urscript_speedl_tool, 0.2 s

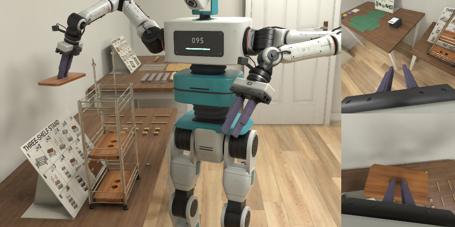R -499 345 1675, -39 91 16, 37 -1 93, 18. L 162 408 1066, -52 77 -38, -60 0 80, 32. Base. Camera 729, -1 31 95, 100 4 0

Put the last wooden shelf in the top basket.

speedl(in_tool([-0.030, -0.182, -0.133, 0.12, -0.01, -0.27]), a=5) # right
rq_move(230) # right
speedl(in_tool([0.000, 0.000, 0.000, 0.00, 0.00, 0.00]), a=5) # left
rq_move(190) # left
set_base([0.000, 0.000, 0.00])
